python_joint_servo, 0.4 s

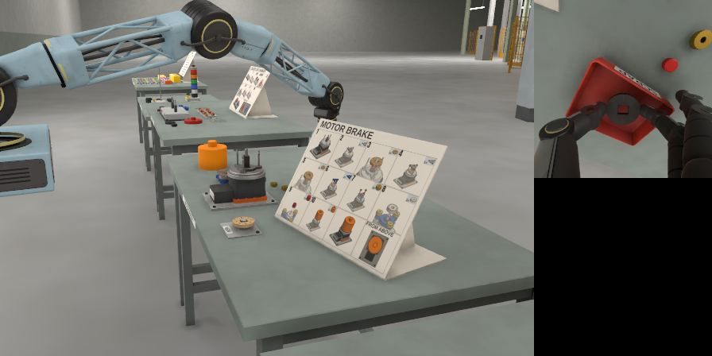R joints -2 71 19 50 -20 53 -95, 992 162 40, 14 6 -99, -39 92 0, 52, tips 0 -39 176, 30 95 176, 0 36 178, -30 102 173. Torso joints 530. Base. Camera 186 -1097 472, 40 87 -28, 91 -42 0
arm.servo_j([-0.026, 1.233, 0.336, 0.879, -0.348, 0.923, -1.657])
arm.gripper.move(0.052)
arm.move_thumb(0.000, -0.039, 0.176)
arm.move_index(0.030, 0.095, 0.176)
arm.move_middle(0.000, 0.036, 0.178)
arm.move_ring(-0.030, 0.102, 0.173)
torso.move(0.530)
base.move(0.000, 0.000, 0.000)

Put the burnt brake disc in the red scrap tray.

arm.servo_j([-0.029, 1.248, 0.334, 0.870, -0.348, 0.915, -1.654])
arm.gripper.move(0.037)
arm.move_thumb(0.000, -0.018, 0.171)
arm.move_middle(0.000, 0.006, 0.169)
arm.move_ring(-0.030, 0.102, 0.174)
